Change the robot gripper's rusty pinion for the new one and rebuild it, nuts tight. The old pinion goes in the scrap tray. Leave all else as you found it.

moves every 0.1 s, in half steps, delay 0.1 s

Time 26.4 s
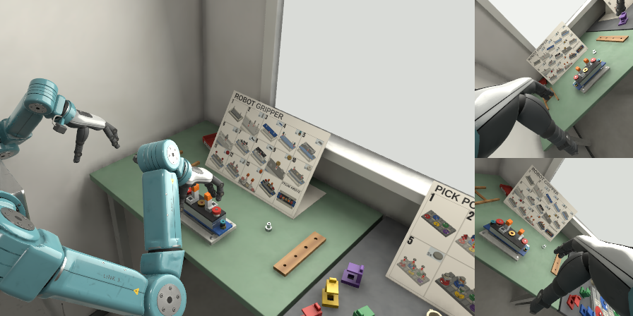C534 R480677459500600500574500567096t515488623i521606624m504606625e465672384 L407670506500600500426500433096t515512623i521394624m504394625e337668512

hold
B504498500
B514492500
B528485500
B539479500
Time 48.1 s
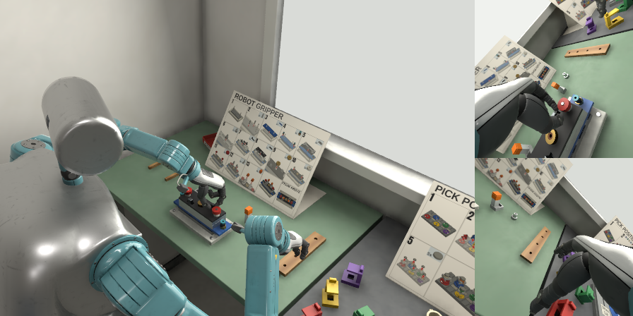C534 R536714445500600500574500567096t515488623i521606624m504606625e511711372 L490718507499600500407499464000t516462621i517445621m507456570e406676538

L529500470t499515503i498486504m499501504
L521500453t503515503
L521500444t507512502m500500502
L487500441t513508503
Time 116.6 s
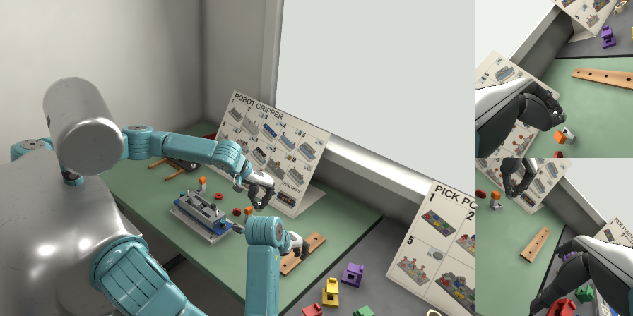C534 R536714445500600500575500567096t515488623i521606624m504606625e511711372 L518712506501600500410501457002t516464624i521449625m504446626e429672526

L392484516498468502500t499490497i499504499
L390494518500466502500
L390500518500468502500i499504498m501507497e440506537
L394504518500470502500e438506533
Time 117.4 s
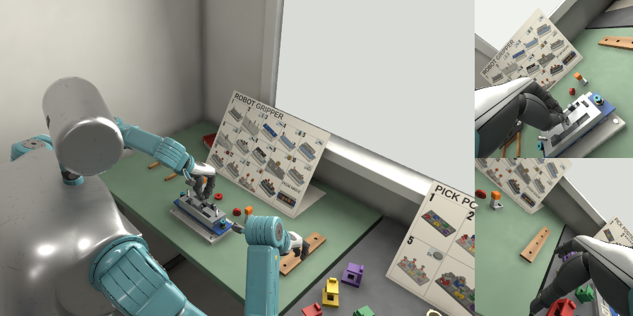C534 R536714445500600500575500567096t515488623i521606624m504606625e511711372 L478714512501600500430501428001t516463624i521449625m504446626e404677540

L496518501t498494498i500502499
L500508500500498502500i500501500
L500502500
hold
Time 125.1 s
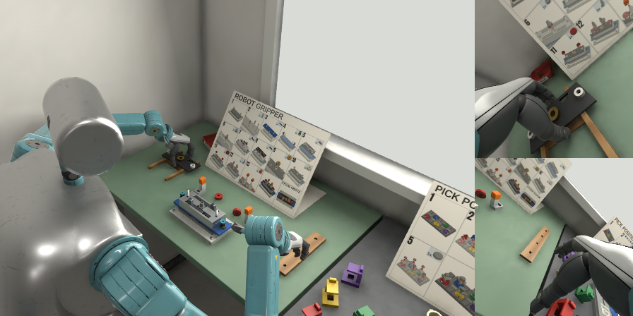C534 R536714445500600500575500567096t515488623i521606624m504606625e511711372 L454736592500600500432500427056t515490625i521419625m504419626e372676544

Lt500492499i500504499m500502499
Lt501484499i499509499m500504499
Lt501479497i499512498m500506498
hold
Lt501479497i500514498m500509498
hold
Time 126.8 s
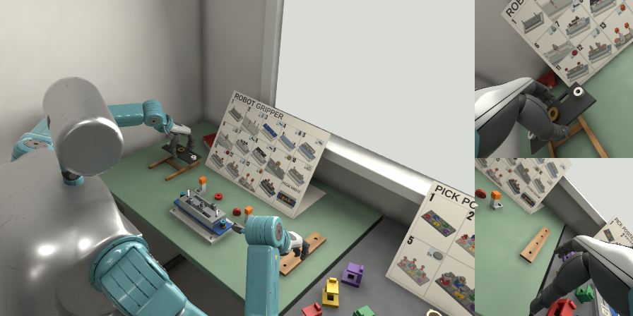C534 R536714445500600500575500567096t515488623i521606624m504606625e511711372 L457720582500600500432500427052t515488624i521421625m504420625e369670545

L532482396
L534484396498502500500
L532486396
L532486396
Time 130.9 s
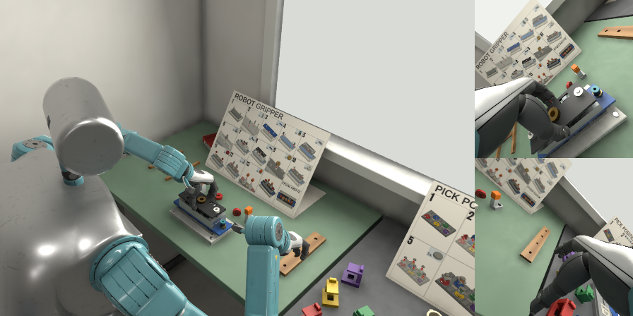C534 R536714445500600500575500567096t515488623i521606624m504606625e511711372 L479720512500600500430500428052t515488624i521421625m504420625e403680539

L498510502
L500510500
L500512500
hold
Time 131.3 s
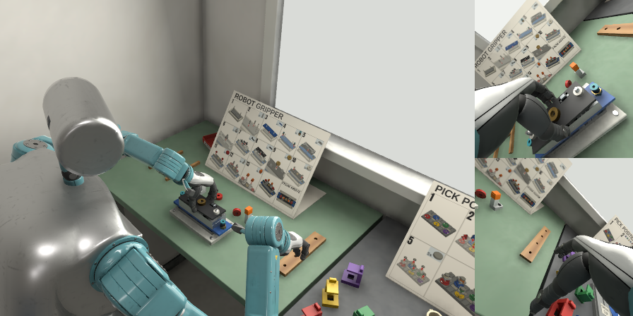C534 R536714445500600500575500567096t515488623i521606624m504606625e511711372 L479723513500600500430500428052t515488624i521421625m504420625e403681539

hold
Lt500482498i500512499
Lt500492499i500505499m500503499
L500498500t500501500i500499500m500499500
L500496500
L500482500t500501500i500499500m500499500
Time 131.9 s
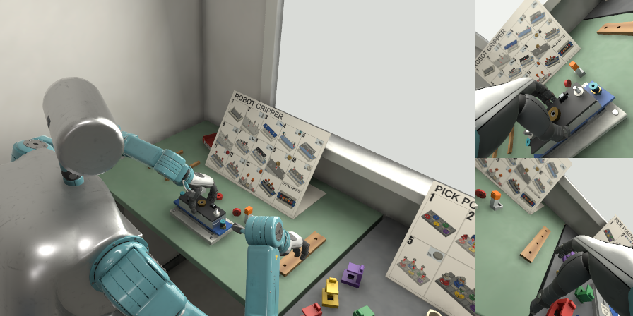C534 R536714445500600500575500567096t515488623i521606624m504606625e511711372 L479723513500600500430500428056t515490624i521419625m504419625e403681539

L502464502t500502500i500498500m500498500
L506438511t500503500i500496500m500496500e505464509
L510424526500504500500t500504500i500495500m500495500e500452512
L515440547500516500500t500502500
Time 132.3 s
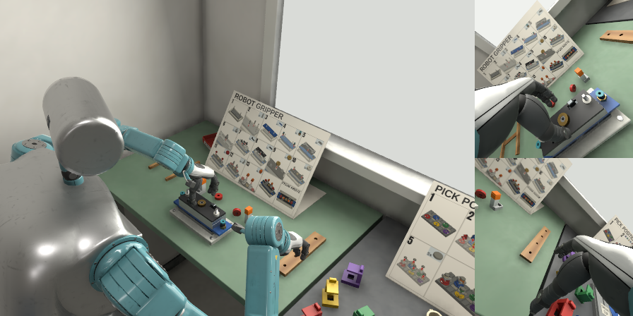C534 R536714445500600500575500567096t515488623i521606624m504606625e511710372 L480711515500600500430500429062t515492624i521415625m504415625e404674540

L521472562500528500500
L526504571500534500500
L528526571500536500500
L524542568500538500500
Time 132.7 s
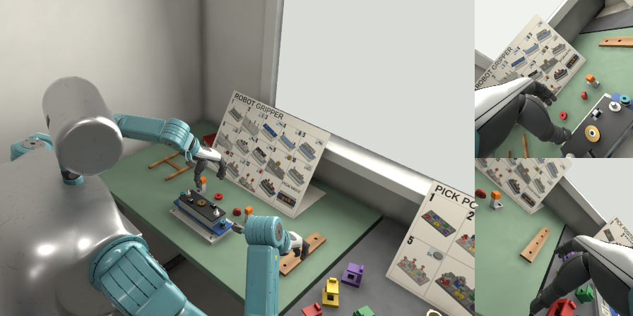C534 R536714445500600500575500567096t515488623i521606624m504606625e511711372 L485710529499600500415499447065t515493624i521414625m504413625e397672543

L521552564500536498500
L516566553500524498500
L512578538500512498500
L509566522
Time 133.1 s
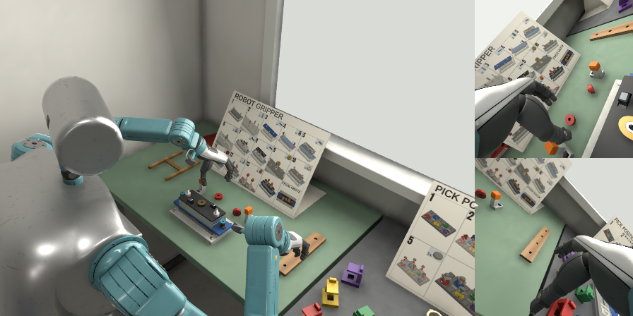C534 R536714445500600500575500567096t515488623i521606624m504606625e511711372 L489723541500600500407500464065t515493624i521414625m504413625e394677542

L505546507
L502524500
Le500496502
hold
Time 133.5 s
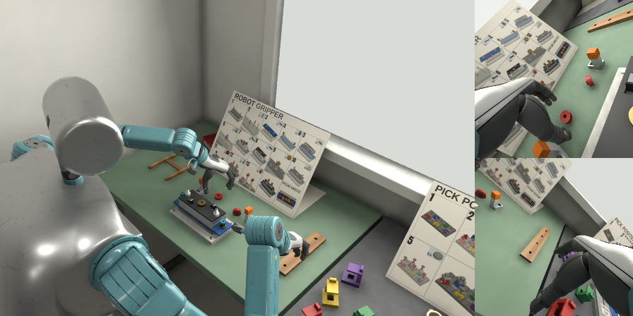C534 R536714445500600500575500567096t515488623i521606624m504606625e511711372 L490729542500600500407500464065t515493624i521414625m504413625e394679542

hold
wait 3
Li499499500m500501500
Lt500505500i498494501m500512496
Lt500511500i496487500m501534479
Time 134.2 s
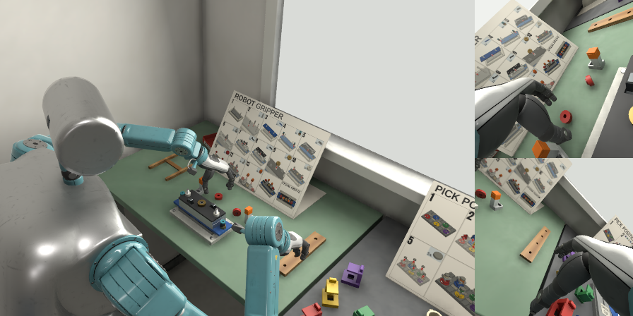C534 R536714445500600500575500567096t515488623i521606624m504606625e511711372 L490729542500600500407500464065t515494624i521411625m504417625e394678542

Lt500516499i495484499m502539461
Lt500514499i496488498m501527460
Lm501510475
Lm501503490
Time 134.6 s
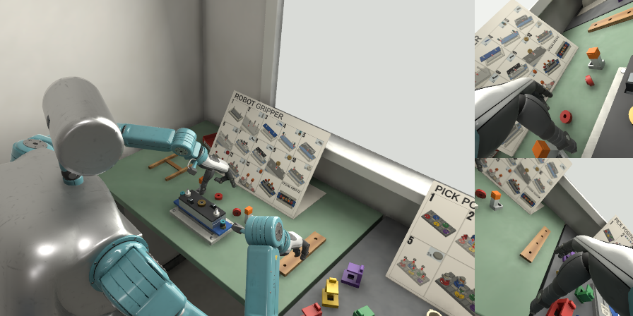C534 R536714445500600500575500567096t515488623i521606624m504606625e511711372 L490729542500600500407500464071t515512623i516394624m506456581e394678542

Lm500501494
Lm500500495
L500508500t500492501i500505501
L502522500t500486501i500511501
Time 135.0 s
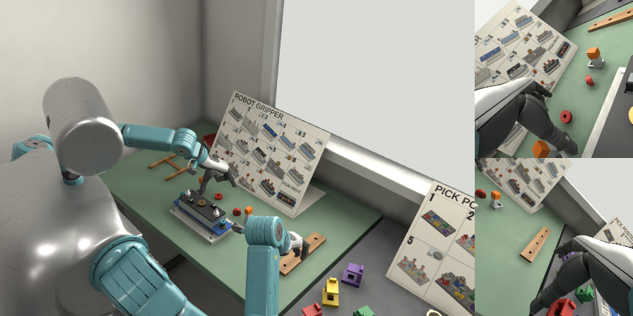C534 R536714445500600500575500567096t515488623i521606624m504606625e511711372 L490730542500600500407500464068t515510624i515396624m506457575e394679542

L504532501t500485501i500511501
L502536500t500488500i500512500
L500528500t500487500i500514500
L500514502t500486500i500513500
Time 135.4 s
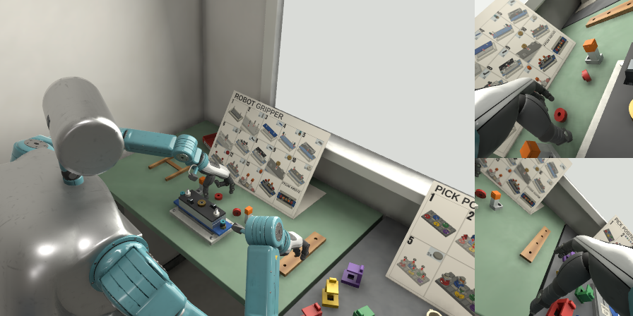C534 R536714445500600500575500567096t515488623i521606624m504606625e511711372 L490736542500600500407500464042t515492624i515413625m506457574e395682541

Lt500488500i500513500
Lt500498500i500503500
Lt501493499i501508499m500500498
Lt500499500i500504500m500499500
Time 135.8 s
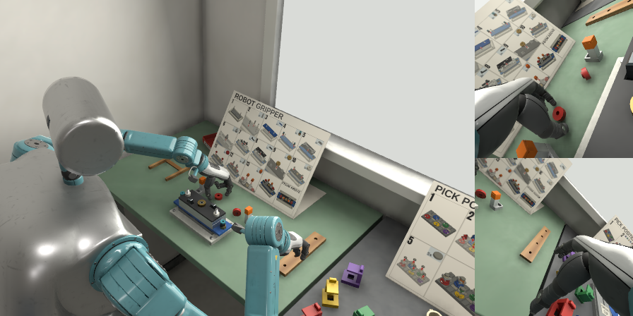C534 R536714445500600500575500567096t515488623i521606624m504606625e511711372 L490737542500600500407500464027t515482624i516424625m506457574e395682540

Lt500501500i499500500m500500501
Lt500494499i500506499m501500500
Lt500496500i500504500m500500501
hold
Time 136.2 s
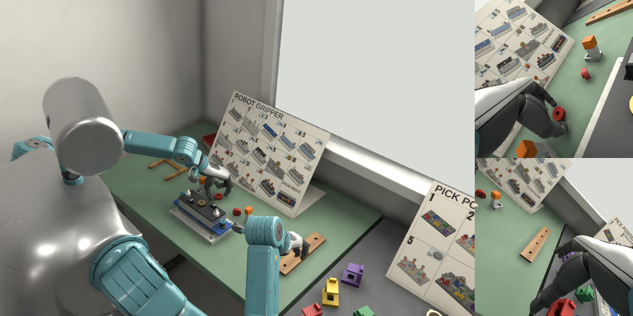C534 R536714445500600500575500567096t515488623i521606624m504606625e511711372 L490737542500600500407500464019t515477624i516430624m506457574e395682540

Lt500497501i500502501
Li500503500
Lt500496500i500504500
Lt500495500i500504500
Lt500495500
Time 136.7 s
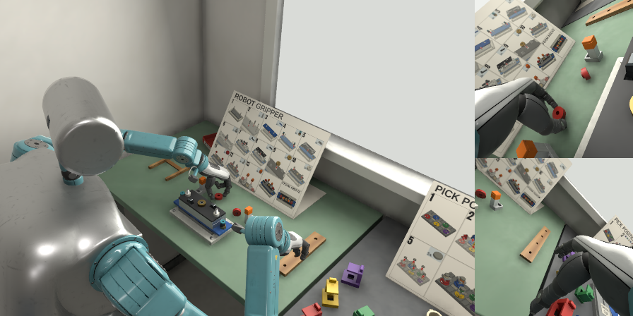C534 R536714445500600500575500567096t515488623i521606624m504606625e511711372 L490737542500600500407500464014t515474625i516432625m506456575e395682540

Lt500497499m500500499
Lt501492498i501508498m500500497
Lt501486496i502514496
Lt501485495i502515495m500500497
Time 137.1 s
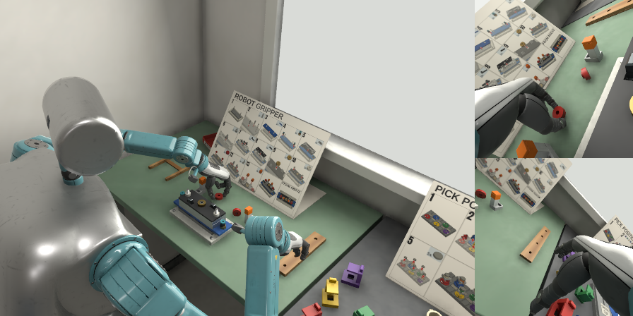C534 R536714445500600500575500567096t515488623i521606624m504606625e511711372 L490737542500600500407500464012t516472624i516433625m506456573e395682540

Lt501484495i502515495m500500497
L500492498m500500497
L498478498m500500497
L489458494t500488497i501513497m500500497
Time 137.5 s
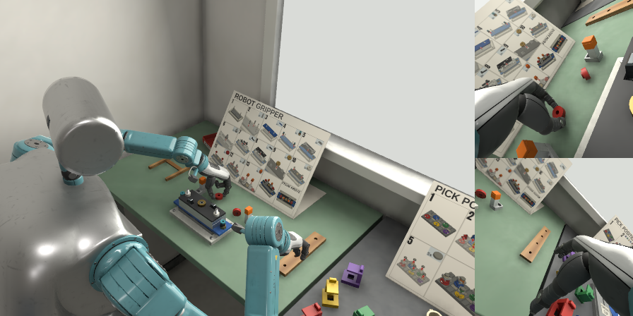C534 R536714445500600500575500567096t515488623i521606624m504606625e511711372 L490736542500600500407500464010t516471624i516434625m506456569e395681541

L476436484t500493498i500508498m500500497
L460424472t500494499i500506499m500500497
L442426457i501508498m500500497
L431432451t500491498i501509498m500499498e449466514
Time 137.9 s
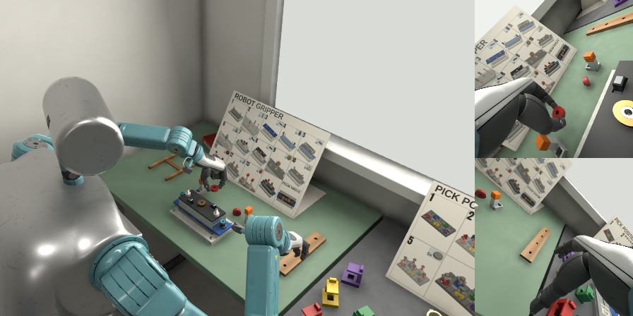C534 R536714445500600500575500567096t515488623i521606624m504606625e511711372 L484722537501600500407501464012t516472624i515434625m506456565e387676544

L427438448t500489497i501511497m500499498
L434450455t501487497i502512497
L445468463t500486496i502514496
L463490476t501485496i503515496
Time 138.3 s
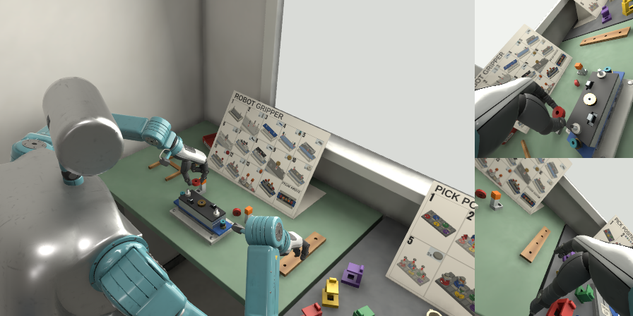C534 R536714445500600500575500567096t515488623i521606624m504606625e511711372 L469710527501600501407501464011t516471624i515434625m506455563e377671545

L482514487
L495520495t501488496i502513496
L500512500498500502500t500492498i500508498
Lt500494498i500506498
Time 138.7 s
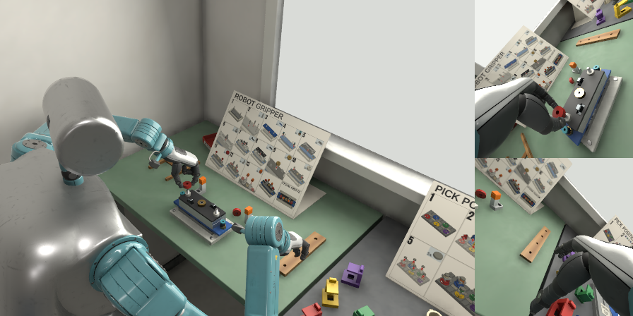C534 R536714445500600500575500567096t515488623i521606624m504606625e511711372 L466712525500600500407500464011t516471624i516435625m506455563e376672545

L500500500t500494499
hold
Lm500500501
hold
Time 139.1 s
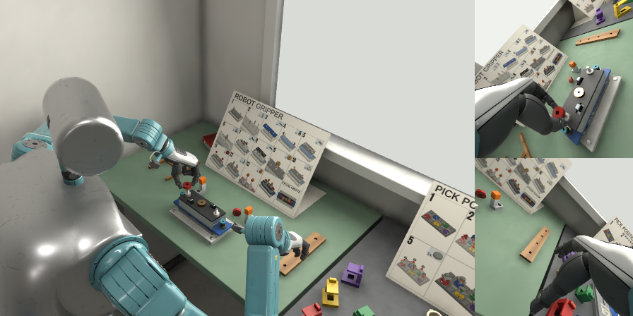C534 R536714445500600500575500567096t515488623i521606624m504606625e511711372 L466712525500600499407500464012t515472624i515434625m506455563e376672545

hold
L500502500
L502506500
L502510500
L502510500
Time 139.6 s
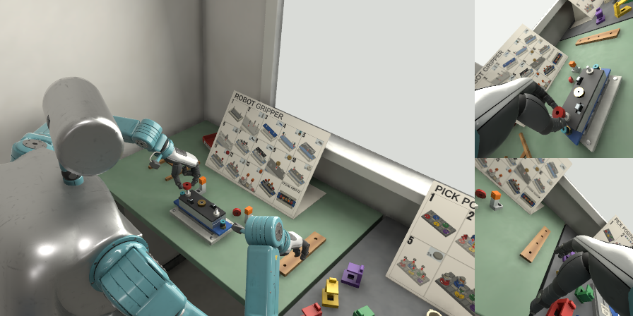C534 R536714445500600500575500567096t515488623i521606624m504606625e511711372 L466713525500600499407500464012t515472624i515434625m506455564e376672545

L502510500
L500510500
L500510500
L500510500
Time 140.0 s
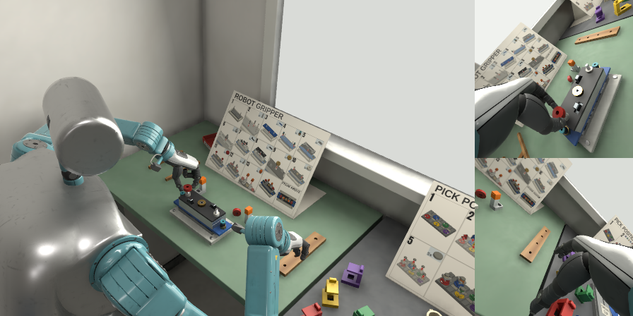C534 R536714445500600500575500567096t515488623i521606624m504606625e511711372 L466715525500600499407500464012t515472624i515434625m506455564e376673545

L500508500
L500504500
hold
hold
L522500485t500497499i501503499
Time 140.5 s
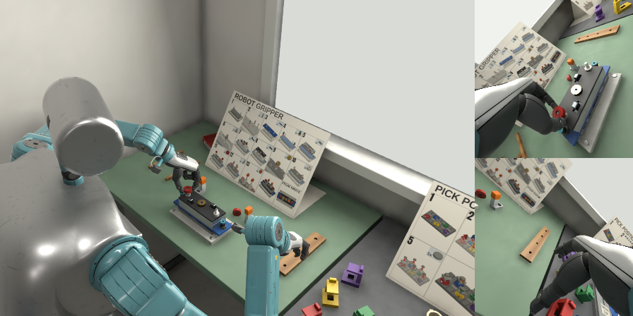C534 R536714445500600500575500567096t515488623i521606624m504606625e511711372 L466716525500600499407500464012t515472624i515434625m506455564e376674545

L540500476t499500500i500500501
L527498496t503499500i500497501
L496496528t501498499i499496500
L484496550e467482503
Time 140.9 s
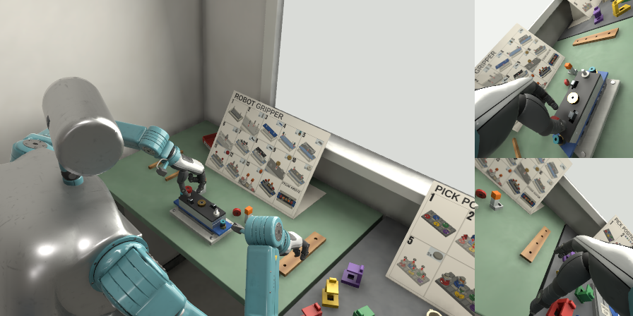C534 R536714445500600500575500566096t515488623i521606624m504606625e511711372 L470717523499600499407499464018t518477625i516434625m506455564e380674545

L488498555i500499500
L467498527t494492499
L445500488t497491499i500501500
L465498464t500499500i499500500m500501504
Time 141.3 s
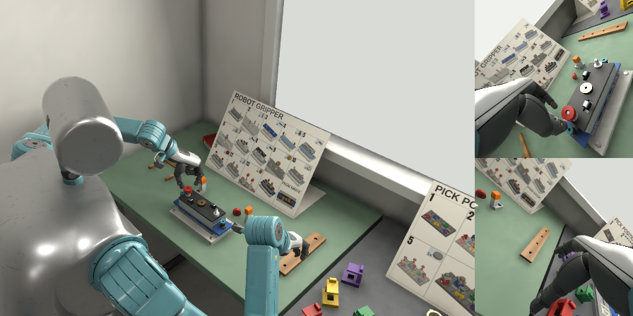C534 R536714445500600500575500567096t515488623i521606624m504606625e511711372 L464716530500600499407499464016t515475624i515432625m506455564e370672545

L504500460i500499500m500501507
L517502452t501502500
L517500442m500501503
L535498471i502510499m500500502
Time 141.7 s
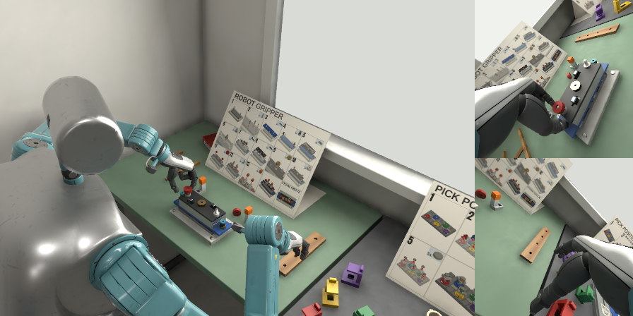C534 R536714445500600500575500566096t515488623i521606624m504606625e511711372 L464716522500600500407500463021t515475624i514422626m506456570e376674545

L557498511i501511499m500500501
L537500536i500502500m500500502
L498500540i500499500m500500502e479486505
L485498548502500498500
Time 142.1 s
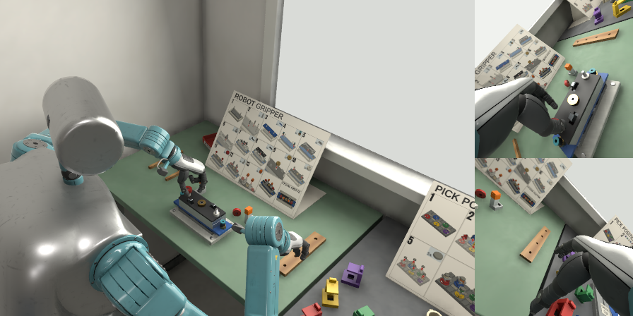C534 R536714445500600500575500566096t515488623i521606624m504606625e511711372 L471716523500600499407499464016t519476624i515433625m506457572e380674545

L486500554t493499500
L463502533t490494499
L440502493t493489498
L461500466t499496499m500500501
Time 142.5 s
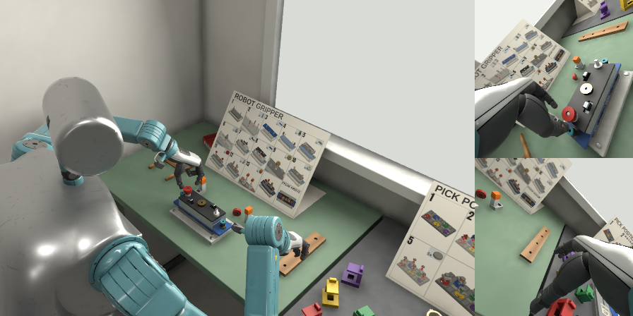C534 R536714445500600500575500567096t515488623i521606624m504606625e511711372 L464716530500600500407500464018t514477624i515431625m506457573e370672545

L500500460t501500500
L517504452t502501501
L517504444
L537504471i502510499
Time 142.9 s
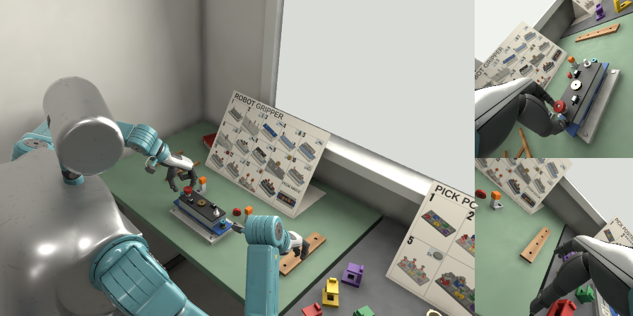C534 R536714445500600500575500567096t515488623i521606624m504606625e511711372 L464716522501600500407501463021t515476624i514422626m506457574e375674545

L559502511i501511499
L539502534i500503500
L500500540i500500501
L485498548e467484503
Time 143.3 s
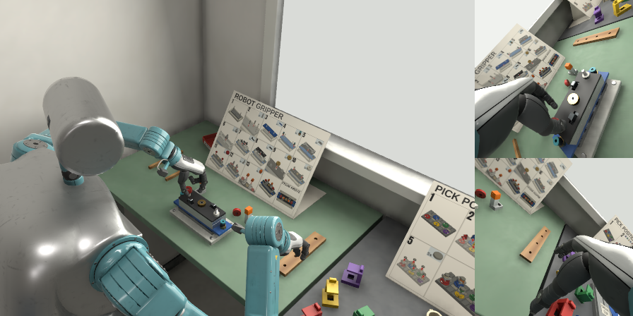C534 R536714445500600500575500566096t515488623i521606624m504606625e511711372 L471717523500600499407500464018t519478625i515432625m506457574e380675545

L486500554t493497499i500499500
L463502533t489492498
L440502493t493488498
L461498464t499496500
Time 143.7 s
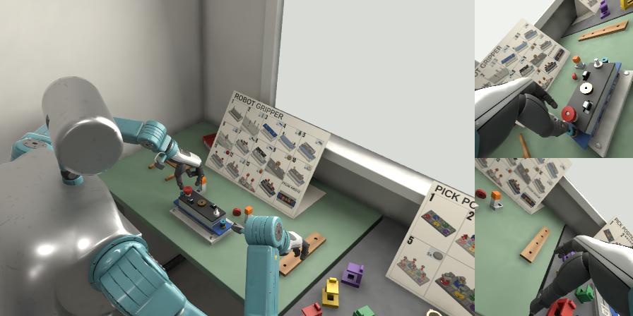C534 R536714445500600500575500567096t515488623i521606624m504606625e511711372 L465717530500600500407500464017t514476624i515431625m506457574e370672545

L498496457t502500500
L515500452
L517500444
L535502469i502511499
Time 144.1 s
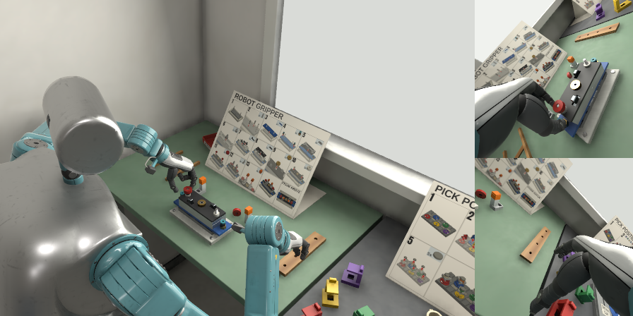C534 R536714445500600500575500567096t515488623i521606624m504606625e511711372 L464716522501600500407501463021t515475624i514421626m506457574e375674545

L555502508i501512499
L535502534i500503500e520492503
L500500540i500499500
L485498548
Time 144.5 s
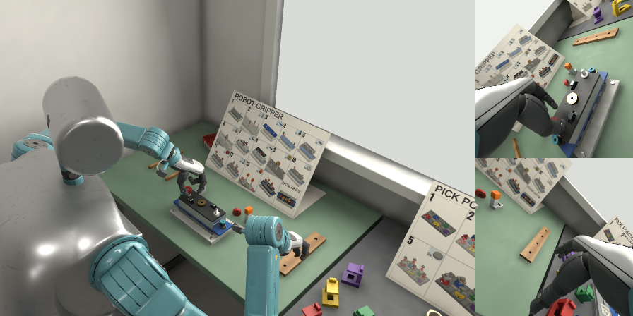C534 R536714445500600500575500566096t515488623i521606624m504606625e511711372 L471717523500600500407500464016t519476624i515433625m506457574e380674545

L486500552t494499500
L465502529t491493500
L445502492t494490499
L465500466t499497500
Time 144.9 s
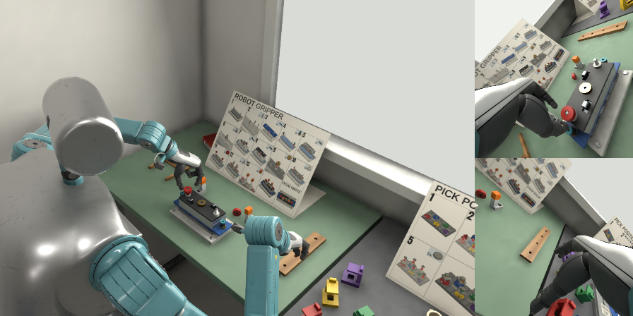C534 R536714445500600500575500567096t515488623i521606624m504606625e511711372 L464717530500600500407500464018t514477625i515431625m506457574e371672545

L502500460t502500500
L515502452t502501500
L513500443
L533500471i502510499
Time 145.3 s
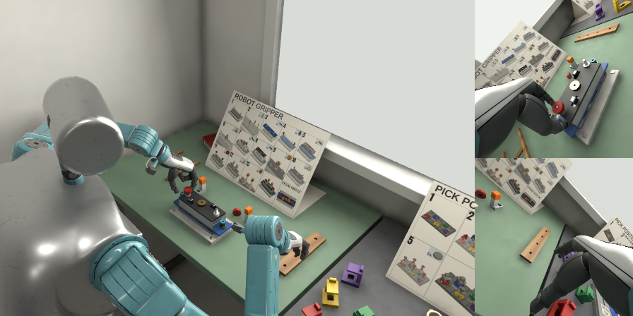C534 R536714445500600500575500566096t515488623i521606624m504606625e511711372 L464717522501600500407501463021t515475624i514422626m506457574e375674545

L555500510i501511499
L535500536i500503500
L496500542i500499500e477486505
L482498550
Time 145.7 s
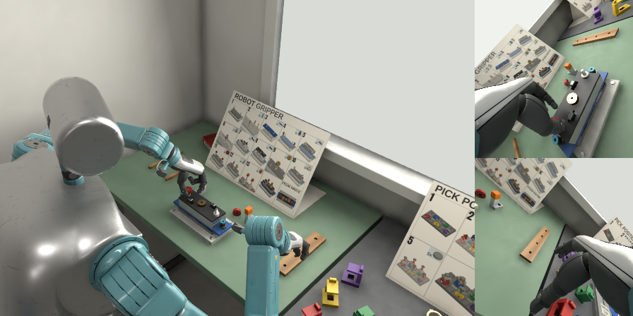C534 R536714445500600500575500566096t515488623i521606624m504606625e511711372 L471717523500600499407500464017t519476625i515433625m506457574e380674545

L488500555
L467500527t493493499
L445500488t496492499
L463498464t500498500
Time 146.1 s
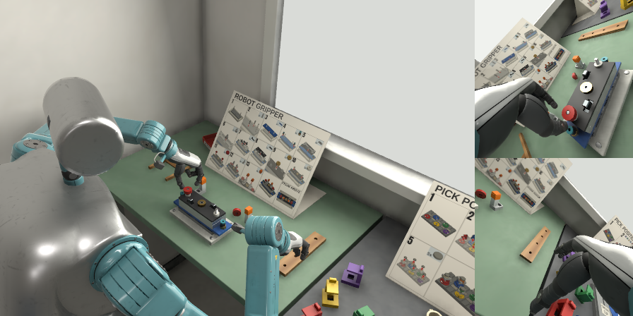C534 R536714445500600500575500567096t515488623i521606624m504606625e511711372 L464717530500600500407500464017t514476624i515431625m506457574e370672545

L500498458t501500500
L515502452
L517502444
L537504471i502511499
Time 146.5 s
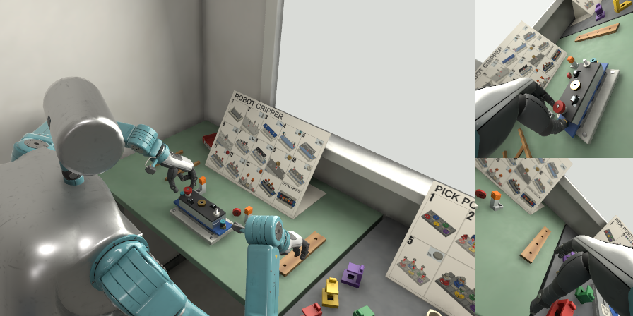C534 R536714445500600500575500567096t515488623i521606624m504606625e511711372 L464716522501600500407501463021t515475624i514421626m506457574e375674545

L557504511i501511499
L535504534i500503500e520494501
L498500540i500499500
L485498548
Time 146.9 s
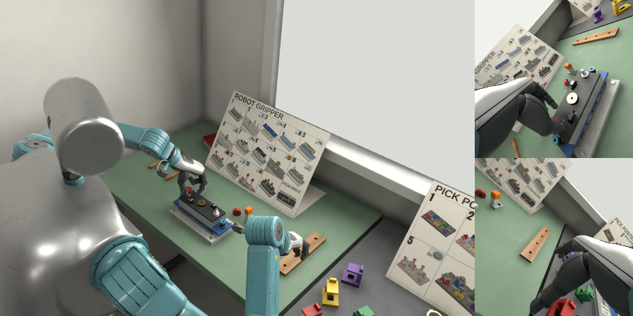C534 R536714445500600500575500566096t515488623i521606624m504606625e511711372 L471717523500600499407500464017t519477625i515432625m506457574e380674545

L492500555
L502500543t491493499
Lt494489498
Lt499496499
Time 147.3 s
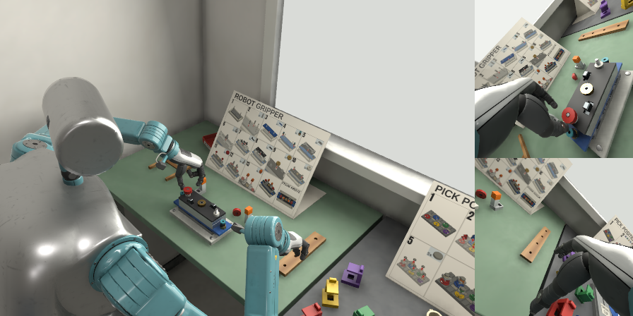C534 R536714445500600500575500567096t515488623i521606624m504606625e511711372 L469717532500600500407500464018t514477625i515431625m506457574e377673545

L498498500t501500500
hold
Lt502501500
Lt501501500
